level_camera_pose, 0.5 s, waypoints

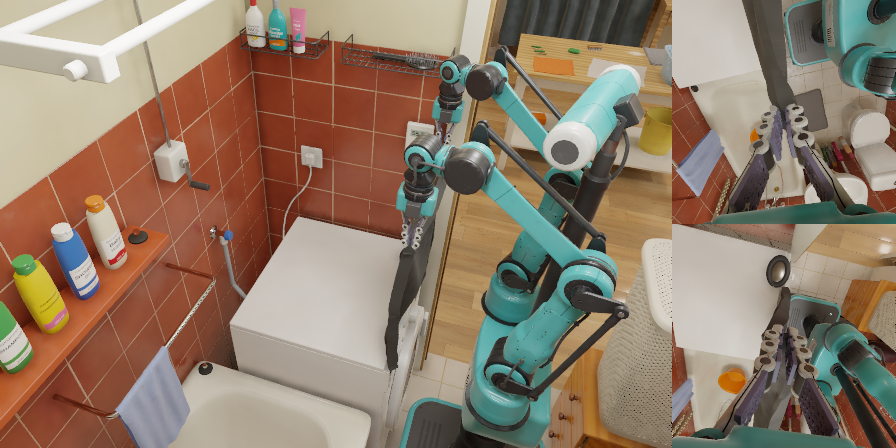R 324 821 1324, -1 100 1, 94 1 -34, 4. L 184 823 904, -1 100 0, 94 1 -33, 5. Camera 1350, 0 64 76, 100 -1 0
R581705581499600501594501466004 L546706476499600500594501467005

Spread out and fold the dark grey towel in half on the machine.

R585702579500600501594500466000 L549703474500600500594500467007
